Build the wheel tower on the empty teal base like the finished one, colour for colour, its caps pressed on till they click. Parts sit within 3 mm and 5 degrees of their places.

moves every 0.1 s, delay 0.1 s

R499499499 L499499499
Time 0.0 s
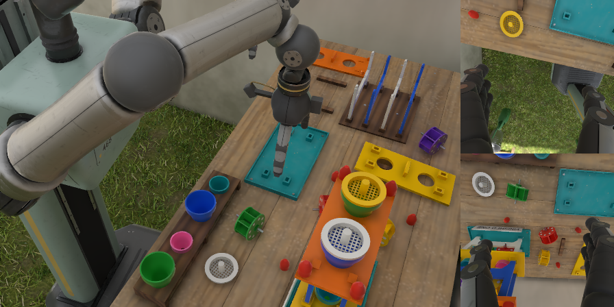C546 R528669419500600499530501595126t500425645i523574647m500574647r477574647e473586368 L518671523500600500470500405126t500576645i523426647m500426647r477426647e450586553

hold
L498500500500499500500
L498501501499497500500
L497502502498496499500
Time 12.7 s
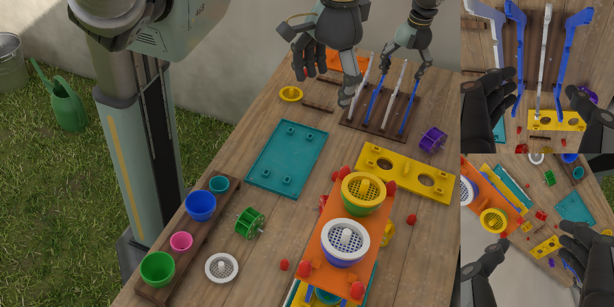C546 R537617402500600500450500586070t500451645i523539647m500539647r477539647e473530368 L618695517494600502591506458066t500548645i523464647m500464647r477464647e580585565

R470498466500480501500t500510499 L501527500t500490500i500512500m500512500r500512500
R474498470499482500500t500502500i500497500m500497500r500497500 L499521499t500490500i500507500m500507500r500507500
R479498476499486500500t500512499i500492499m500492499r500492499 L498511500t500489500i500506500m500506500r500506500
R484499482499489501500t500502500i500499500m500499500r500499500 Lt500488500i500504500m500504500r500504500
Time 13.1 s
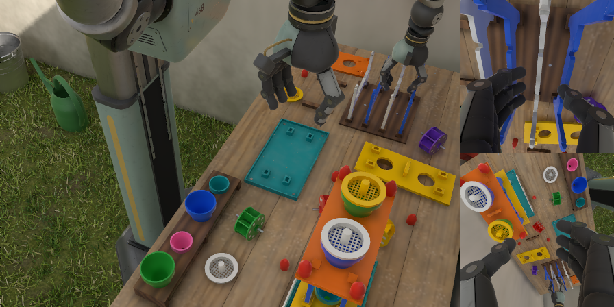C546 R527617389500600500429500570058t500460645i523535647m500535647r477535647e457533360 L619706517494600502590506458045t500539645i523476647m500476647r477476647e582593561

R491499491t500504500i500499500m500499500r500499500 L499499501t500488500
R497499498500498500500t500499500i500503500m500503500r500503500 Lt500497499
Lt500492497i500505498m500505498r500505498
Ri500502500m500502500r500502500 Lt500498500i500501500m500501500r500501500
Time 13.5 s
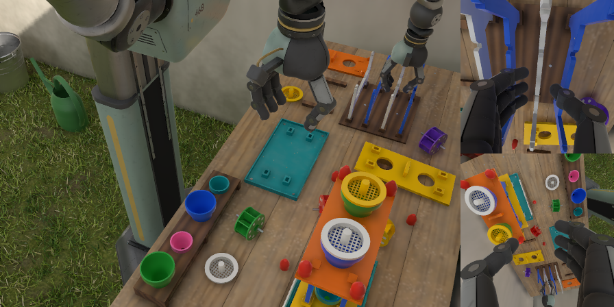C546 R523617384500600500422500562051t500464645i523533646m500533646r477533646e453534358 L619707517494600502591506458030t500527645i523480647m500480647r477480647e582593561

L499499500t500496500
Lt500499501
R498499500 Lt500492498i500504499m500504499r500504499
R497499500 Lt500498500i500499500m500499500r500499500
hold
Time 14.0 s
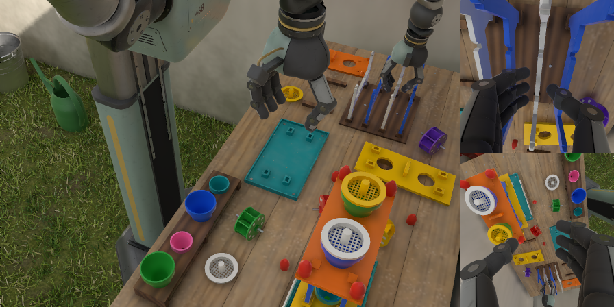C546 R523617384500600500422500562053t500463645i523534646m500534646r477534646e453534358 L619707517494600502591506458021t500521644i523482646m500482646r477482646e582593561

hold
R499499500 Li500499500m500499500r500499500
hold
L500500501
L500503503
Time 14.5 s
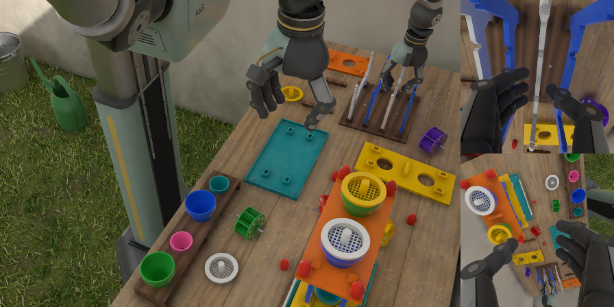C546 R523617384500600500422500562053t500463645i523534646m500534646r477534646e452534358 L619707517494600502591506458023t500521644i523480647m500480647r477480647e582593561

L500507503
L499509502
L499512500
L499516499
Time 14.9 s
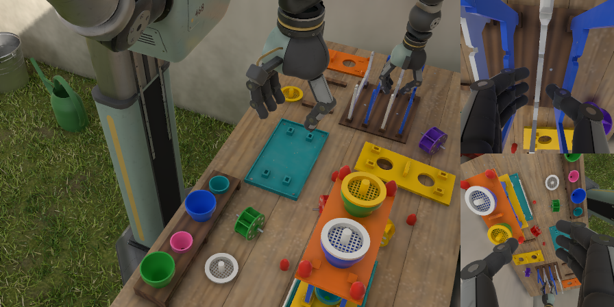C546 R523617384500600500422500562053t500463645i523534646m500534646r477534646e452534358 L619711518494600502591506458023t500521644i523480647m500480647r477480647e582595561

L499516500
L499513500
L499508500
hold
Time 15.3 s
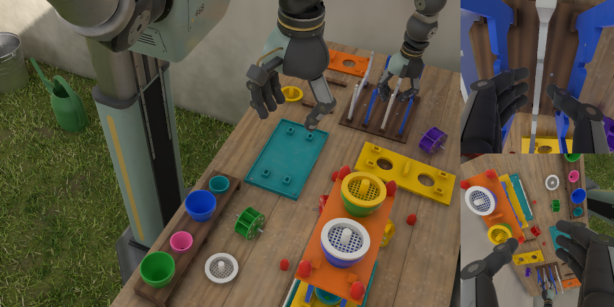C546 R523617384500600500422500562053t500463645i523534646m500534646r477534646e452534358 L619717518494600502591506458023t500521644i523480647m500480647r477480647e582599558

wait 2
Lt500498500i500503500m500503500r500503500
Lt500496500i500505500m500505500r500505500
Li500505500m500505500r500505500
Lt500496500i500505500m500505500r500505500
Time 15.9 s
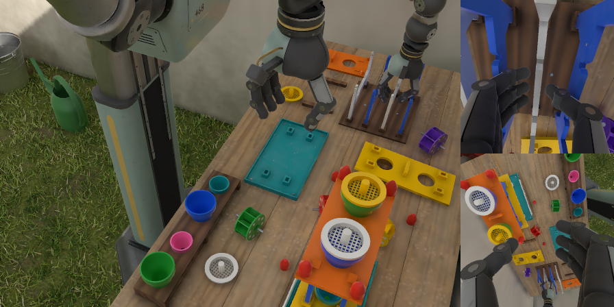C546 R523617384500600500422500562053t500463645i523534646m500534646r477534646e452534358 L620718518494600502591506458020t500520644i523482647m500482647r477482647e583599558

Lt500496500i500505500m500505500r500505500
Lt500496500i500505500m500505500r500505500
Lt500496501i500505500m500505500r500505500
Lt500496501i500505500m500505500r500505500
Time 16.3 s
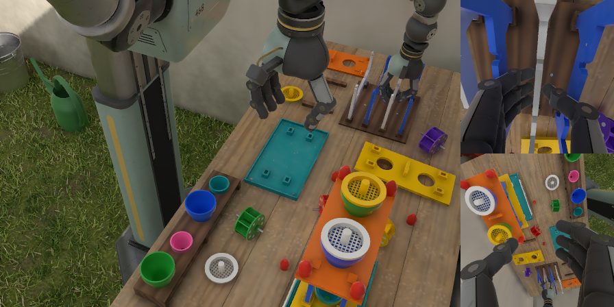C546 R523617384500600500422500562053t500463645i523534646m500534646r477534646e452534358 L620718518494600502591506458010t500515644i523488647m500488647r477488647e583599558

Lt500496500i500505500m500505500r500505500
Lt500498499i500501499m500501499r500501499
Lt500487494i500506497m500506497r500506497
Lt500475486i500512494m500512494r500512494
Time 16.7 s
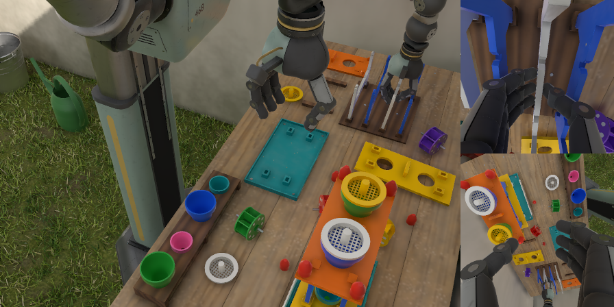C546 R522617384500600500422500562053t500463645i523534646m500534646r477534646e452534358 L620717518494600502591506458005t500514646i523491647m500491647r477491647e583599558

Lt500469480i500517492m500517492r500517492
hold
L499494500t500471482i500517492m500517492r500517492
L499484500
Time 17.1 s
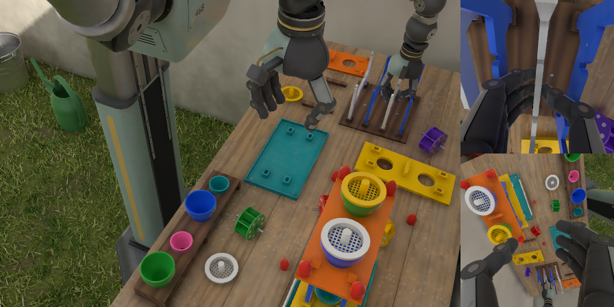C546 R523617384500600500422500562053t500463645i523534646m500534646r477534646e452534358 L619718518494600502591506458002t500511644i523492646m500492646r477492646e583599558

L498473500
L497463499
L491457495e496478508
L484452490e496475508
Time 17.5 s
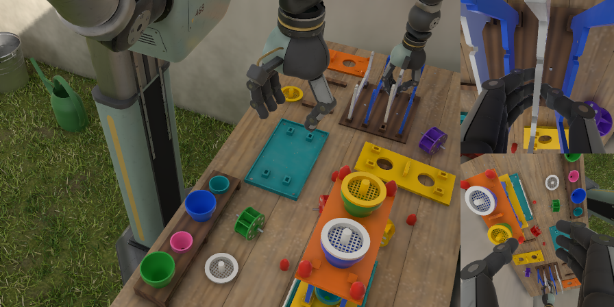C546 R523617384500600500422500562053t500463645i523534646m500534646r477534646e452534358 L619707518495600502591506458002t500511644i523492646m500492646r477492646e581594562

L476455485
L469460481
L464466478
L461470475
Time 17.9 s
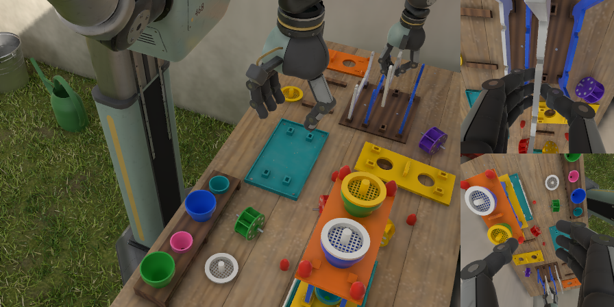C546 R522617384499600500422500562053t500463645i523534646m500534646r477534646e452534358 L609688511495600502591506458002t500511644i523492646m500492646r477492646e579585566

L458474473e502487491
L457478473e503480485
L457483472e505482481
L455490471e507489477
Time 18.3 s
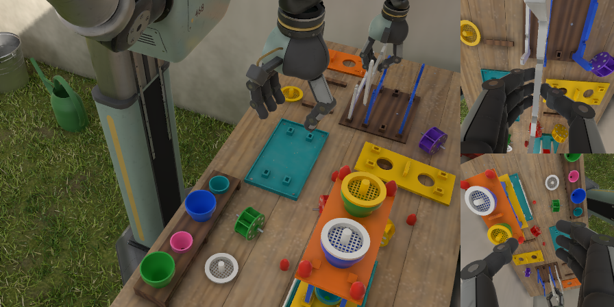C546 R523617384499600500422500562053t500463645i523534646m500534646r477534646e452535358 L592677500495600502591506458001t500511644i523492646m500492646r477492646e579578564

L454499470e509495471
L454507471499500501500
L455513472
L457518473
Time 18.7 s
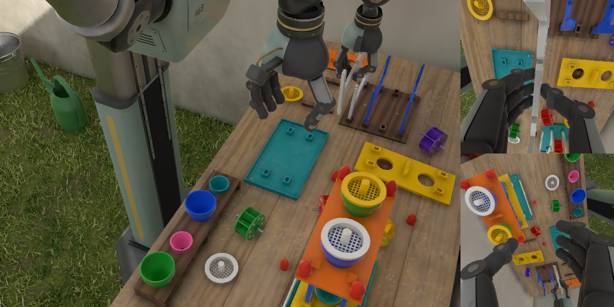C546 R522617384500600500422500562053t500463645i523534646m500534646r477534646e452535358 L573676487494600502590506458001t500511644i523492646m500492646r477492646e583576551

L459522474t500472483i500518491m500518491r500518491
L459527474e507518453
L464532477499501500500e503524454
L471538482e501534462
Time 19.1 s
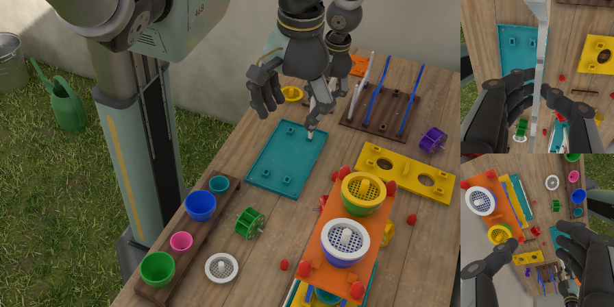C546 R522617384500600500422500562053t500463645i523534646m500534646r477534646e452535358 L557684476494600502591506458001t500511644i523492646m500492646r477492646e587582532

Re502499500 L479540488e499539474
L487539493e499534485
L493535497e498526490
L497529500
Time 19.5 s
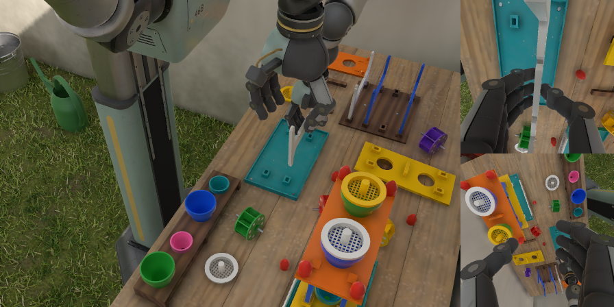C546 R522617384500600500422500562053t500463645i523534646m500534646r477534646e452534358 L546703468494600502590507457001t500511644i523492646m500492646r477492646e587597519

L499518501
L499507501
hold
hold
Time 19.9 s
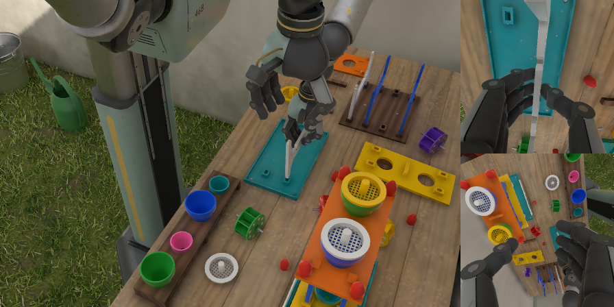C546 R522617384500600500422500562053t500463645i523534646m500534646r477534646e452534358 L545712468494600502590506457001t500511644i523492646m500492646r477492646e586603517

hold
hold
L500499501
L501499502
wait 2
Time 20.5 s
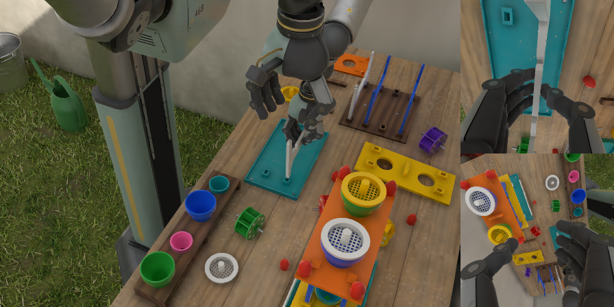C546 R522617384500600500422500562053t500463645i523534646m500534646r477534646e452534358 L545712468494600502590506457001t500511644i523492646m500492646r477492646e586603517

hold
L500500501501499501500
L500502501503499504500
L500503501504499505500
L500504500502500503500t500473484
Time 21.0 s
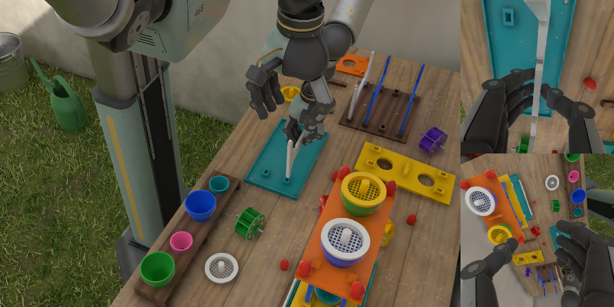C546 R522617384500600500422500562053t500463645i523534646m500534646r477534646e452534358 L545713468491600504590510458001t500511644i523492646m500492646r477492646e586604517

L500504501
L499504501
L499504501
L499504501
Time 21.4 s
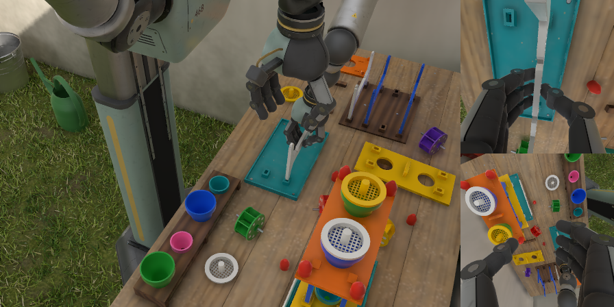C546 R522617384500600500422500562053t500463645i523534646m500534646r477534646e452534358 L546715468488599506590513458001t500511644i523492646m500492646r477492646e586605517

L500504501
L500505501
L499505501
L499504501
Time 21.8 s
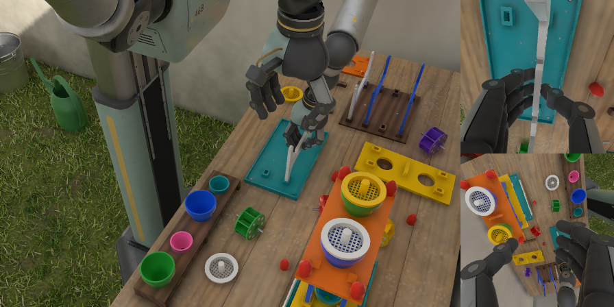C546 R522617384500600500422500562053t500463645i523534646m500534646r477534646e452534358 L546717468488599506590513458001t500511644i523492646m500492646r477492646e586607517

L500503501
hold
L500499501
hold
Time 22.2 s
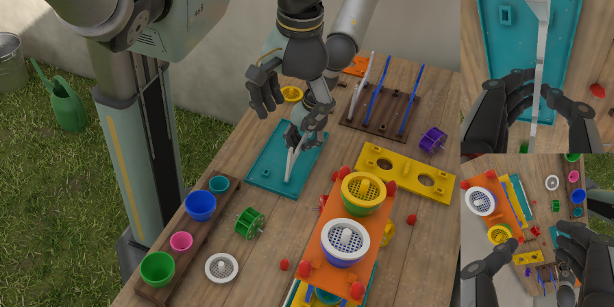C546 R522617384500600500422500562053t500463645i523534646m500534646r477534646e452534358 L545718468488599505590513458001t500511644i523492646m500492646r477492646e586607516

hold
hold
hold
hold
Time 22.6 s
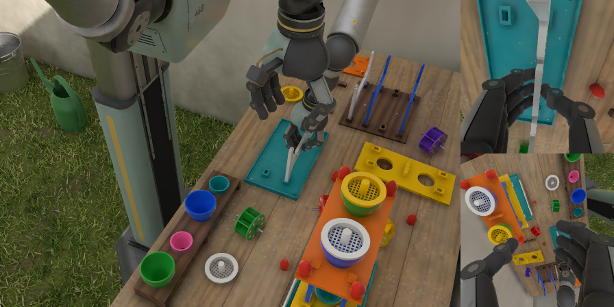C546 R522617384500600500422500562053t500463645i523534646m500534646r477534646e452534358 L546718468488599506590513458001t500511644i523492646m500492646r477492646e586607516

L499500501t500479489i500514493m500514493r500514493
Lt500493497i500505498m500505498r500505498
Lt500501500i500499500m500499500r500499500
hold
Li500499500m500499500r500499500
Lt500501500
Lt500503500i500497500m500497500r500497500
L500498501t500508500i500491499m500491499r500491499
L500489501t500510500i500490500m500490500r500490500
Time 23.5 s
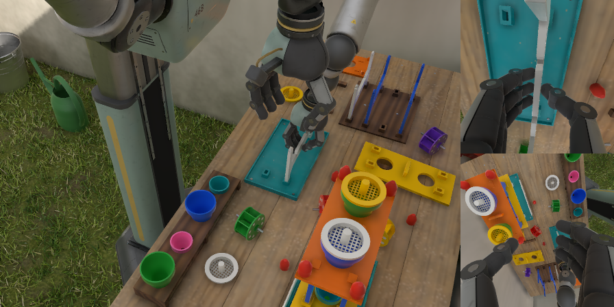C546 R522617384500600500422500562053t500463645i523534646m500534646r477534646e452534358 L545718468488599506590513458007t500514644i523489647m500489647r477489647e586607516

L499477501t500507500i500493500m500493500r500493500
L499467501t500502500
L500460502
L502454503
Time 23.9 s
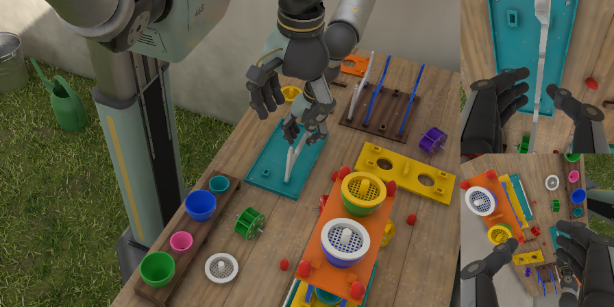C546 R522617384500600500422500562053t500463645i523534646m500534646r477534646e452534358 L545709468489599505590513458024t500522644i523480646m500480646r477480646e587602518

L505453506e502465513
L514462517
L523475529500500499500
L530489537
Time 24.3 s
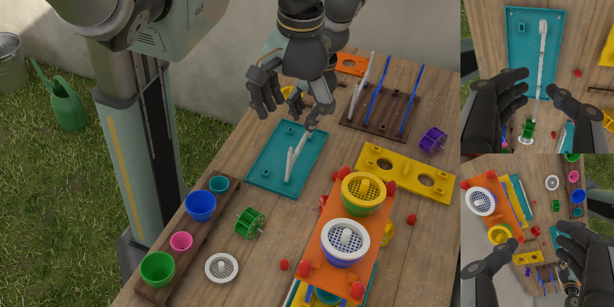C546 R522617384500600500422500562053t500463645i523534646m500534646r477534646e452534358 L549690471489599505590512458024t500521644i523480646m500480646r477480646e588588526

L533499539499500499500
L534504540
L533504540500500499500
L532503539e488499545
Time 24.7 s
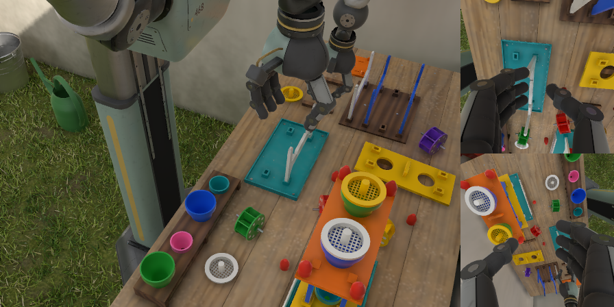C546 R523617384500600500422500562053t500463645i523534646m500534646r477534646e452534358 L562688488490599504590511458024t500521644i523480646m500480646r477480646e585586549

L533503539500500499500e486498542
L533503539500500498500
L533504540
L532504539500500499500
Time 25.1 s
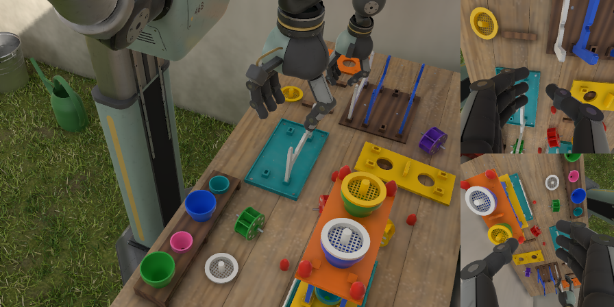C546 R522616384500600500422500562053t500463645i523534646m500534646r477534646e453534358 L577690505491600503590509458024t500521644i523480646m500480646r477480646e578586568

L532504539
L530508536499500499500
L527515532
L520524523500500498500
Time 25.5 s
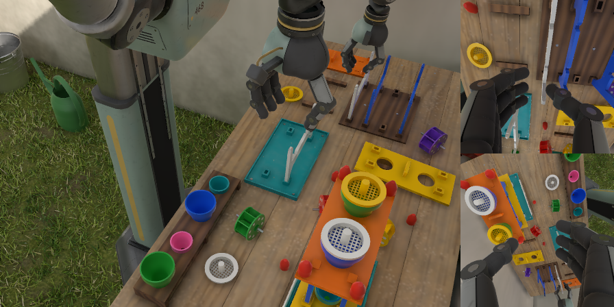C546 R523617384500600500422500562053t500463645i523534646m500534646r477534646e453534358 L591693522492600502590508458024t500521644i523480646m500480646r477480646e571588580

L512529513
L504527505
L500521501
L498512500
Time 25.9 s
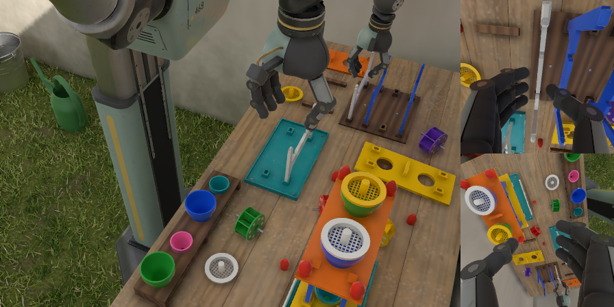C546 R523617384500600500422500562053t500463645i523534646m500534646r477534646e453534358 L597704529493600502591507458024t500521644i523480646m500480646r477480646e571593581

hold
hold
hold
hold
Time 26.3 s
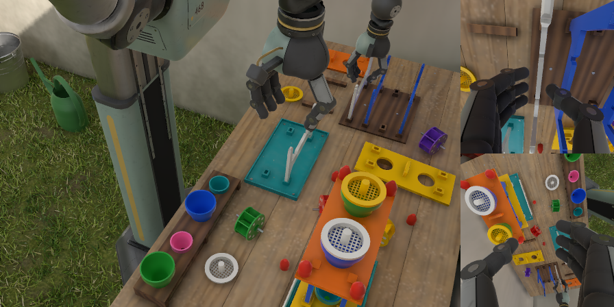C546 R522616384500600500422500562053t500463645i523534646m500534646r477534646e453534358 L597708530494600502591506458024t500521644i523480646m500480646r477480646e571594580

hold
L499499499
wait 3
L499506499
L499514499
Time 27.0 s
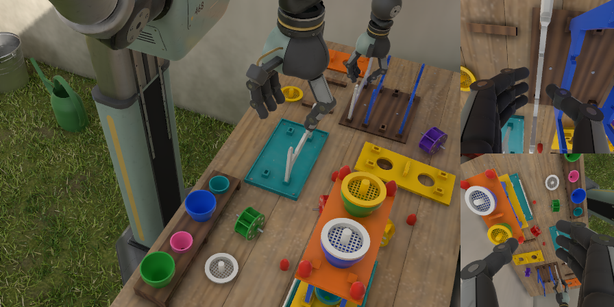C546 R523616384500600500422500562053t500463645i523534646m500534646r477534646e453534358 L597708529494600502591506458024t500521644i523480646m500480646r477480646e571594580

L499517499
L498517499
L499514500e501509498
L498510500e500511499
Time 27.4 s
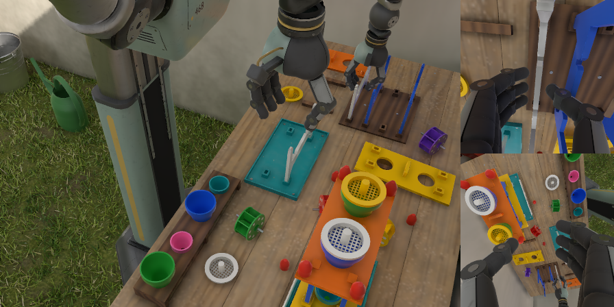C546 R523617384500600500422500562053t500463645i523534646m500534646r477534646e453534358 L597716529494600502591506458024t500521644i523480646m500480646r477480646e573597578

L499504500e500507499
Le501502498
hold
hold
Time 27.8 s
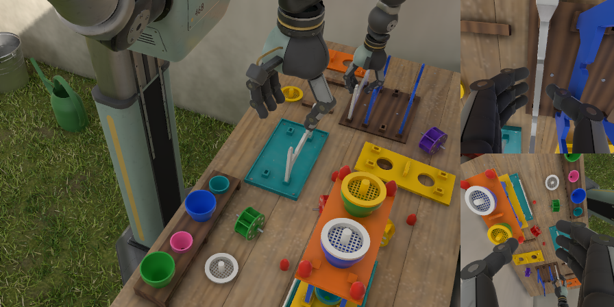C546 R523617384500600500422500562053t500463645i523534646m500534646r477534646e452534358 L597718529494600502591506458024t500521644i523480646m500480646r477480646e573600578

Li500501500m500501500r500501500
Lt500496500i500505500m500505500r500505500
hold
Lt500496501i500505500m500505500r500505500
Lt500497501i500505500m500505500r500505500
Lt500496500i500505500m500505500r500505500
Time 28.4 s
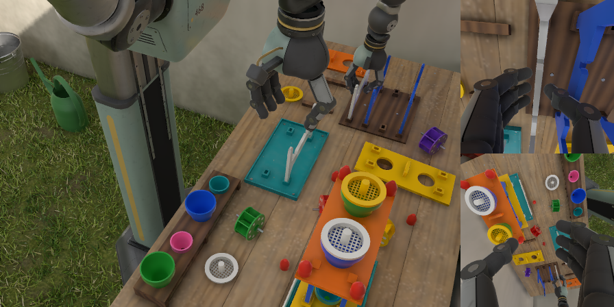C546 R523617384500600500422500562053t500463645i523534646m500534646r477534646e452534358 L597718529494600502591506458016t500518644i523485646m500485646r477484646e573600578

Lt500495500i500505500m500505500r500505500
Lt500495500i500505500m500505500r500505500
Lt500495500i500505500m500505500r500505500
Lt500501500i500505500m500505500r500502500
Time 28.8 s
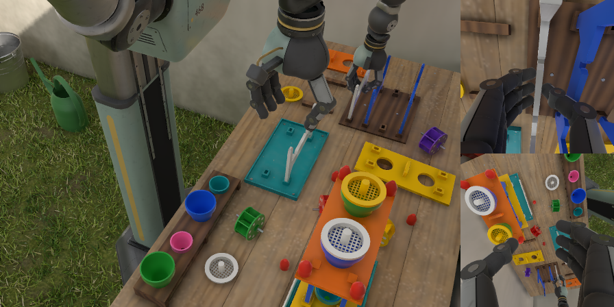C546 R523617384500600500422500562053t500463645i523534646m500534646r477534646e452534358 L597718529494600502591506458006t500514645i523490647m500490647r477490647e573600578

Lt500488494i500506497m500506497r500506497
L499500500t500476487i500511494m500511494r500511494
L499498500t500467480i500515492m500515492r500516492
L499490500t500469481
